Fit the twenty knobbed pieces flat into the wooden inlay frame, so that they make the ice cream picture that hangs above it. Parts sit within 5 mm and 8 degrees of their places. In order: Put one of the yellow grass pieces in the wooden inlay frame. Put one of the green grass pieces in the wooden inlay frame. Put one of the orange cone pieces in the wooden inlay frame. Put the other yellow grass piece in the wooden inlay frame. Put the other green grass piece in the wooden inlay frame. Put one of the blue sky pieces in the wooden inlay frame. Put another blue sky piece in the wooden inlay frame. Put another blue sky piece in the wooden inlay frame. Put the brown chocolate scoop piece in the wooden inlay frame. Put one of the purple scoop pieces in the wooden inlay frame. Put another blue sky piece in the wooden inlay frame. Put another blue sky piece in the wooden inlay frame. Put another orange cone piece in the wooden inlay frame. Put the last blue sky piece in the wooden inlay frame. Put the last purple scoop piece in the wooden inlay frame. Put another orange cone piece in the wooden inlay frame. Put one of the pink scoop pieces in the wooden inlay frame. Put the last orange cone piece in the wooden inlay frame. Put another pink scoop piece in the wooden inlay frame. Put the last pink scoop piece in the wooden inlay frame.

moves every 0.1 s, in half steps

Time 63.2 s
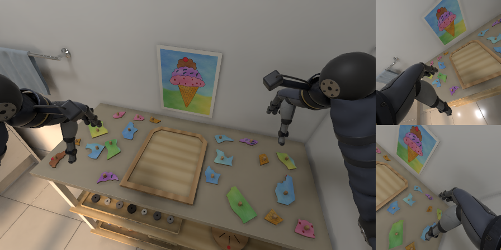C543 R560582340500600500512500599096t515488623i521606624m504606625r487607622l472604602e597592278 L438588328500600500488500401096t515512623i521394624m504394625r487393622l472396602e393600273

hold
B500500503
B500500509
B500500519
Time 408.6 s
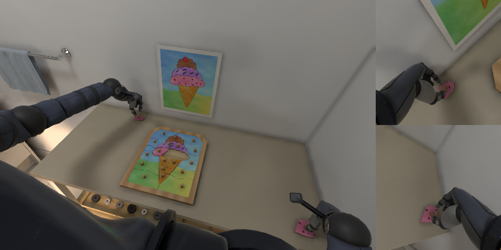C543 R600652303501600500571500571011t515528625i515565626m506543574r490540566l479539559e552612211 L440652435500600500459500409011t515472624i515434626m506457574r490460566l479461559e388592346

hold
hold
hold
L499510502
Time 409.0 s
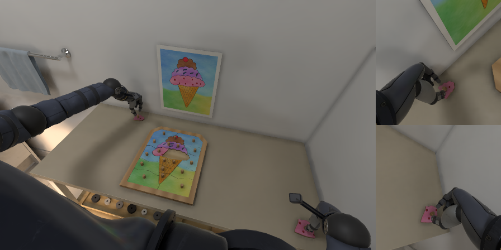C543 R600652302501600500571499571011t515528625i515565626m506543574r490540566l479539559e552612211 L440652435500600500459500409011t515472624i515434626m506457574r490460566l479461559e388592346

L499522502
L499526502
L497524501
L500516500
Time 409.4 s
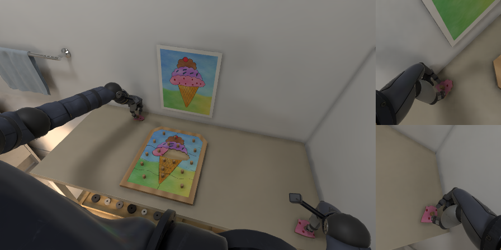C543 R600652303501600500571499571011t515528625i515565626m506543574r490540566l479539559e552612211 L439658436500600500459500409011t515472624i515434626m506457574r490460566l479461559e390593346

L501510498
L500506500
hold
hold
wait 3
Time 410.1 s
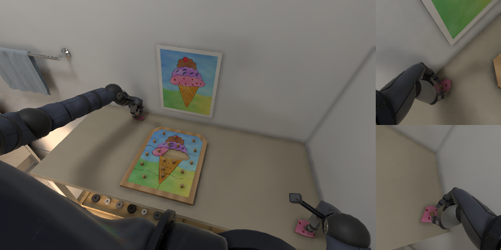C543 R600652302501600500571499571011t515528625i515565626m506543574r490540566l479539559e552612211 L439659436500600500459500409011t515472624i515434626m506457574r490460566l479461559e391593346

hold
Lt500495500i500505500
hold
Li500506500
Lt500495500i501506500
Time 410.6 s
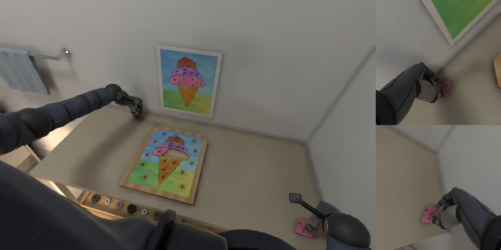C543 R600652302501600500571499571011t515528625i515565626m506543574r490540566l479539559e552612211 L439659436500600500459500409004t516467624i516440626m506457574r490460566l479461559e391593346

Li501506500
Lt500496500i501506500
Lt500497499i501505499m500500499r500500499
Lt500493498i501507497m501500497r500500497l500500498
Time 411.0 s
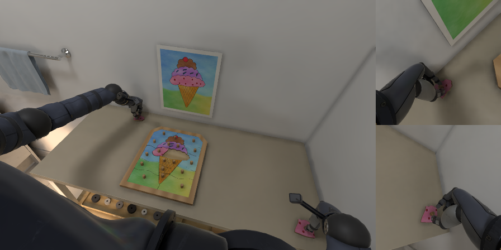C543 R600652302501600500571499571011t515528625i515565626m506543574r490540566l479539559e552612211 L439658436500600500459500409002t515466625i516443626m506457574r490460566l479461559e391593346

hold
Lt501490497i501509497m500500497r500500497l500500497
Lm500500497r500500497
Lm500500497r500500497l500500498
